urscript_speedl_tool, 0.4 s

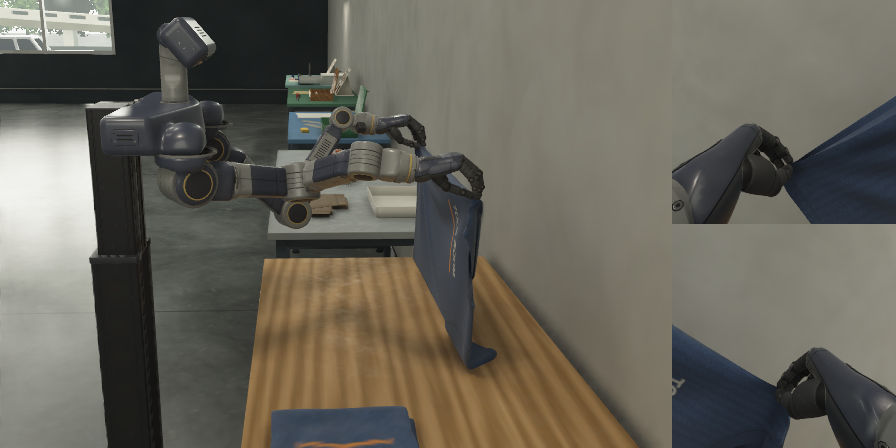R 284 338 1397, 68 73 4, 73 -68 5, 0, tips 16 46 122, 18 61 126, 4 57 125, -12 52 122, -27 53 109. L 243 338 1999, 69 73 5, -72 69 -5, 0, tips 17 -45 122, 22 -60 126, 4 -58 125, -12 -53 122, -27 -54 109. Base. Camera 1572, 0 28 96, 100 -1 0

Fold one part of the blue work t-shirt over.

speedl(in_tool([0.000, -0.132, -0.006, 0.04, 0.00, 0.00]), a=5) # right
rq_move(254) # right
set_thumb([0.000, 0.000, 0.000]) # right
set_index([0.000, 0.000, 0.000]) # right
set_middle([0.000, 0.000, 0.000]) # right
set_ring([0.000, 0.000, 0.000]) # right
set_little([0.000, 0.000, 0.000]) # right
speedl(in_tool([-0.001, 0.133, -0.007, -0.05, -0.01, 0.00]), a=5) # left
rq_move(255) # left
set_thumb([0.000, 0.000, 0.000]) # left
set_index([0.000, 0.000, 0.000]) # left
set_middle([0.000, 0.000, 0.000]) # left
set_ring([0.000, 0.000, 0.000]) # left
set_little([0.000, 0.000, 0.000]) # left
set_base([0.000, 0.000, 0.000])
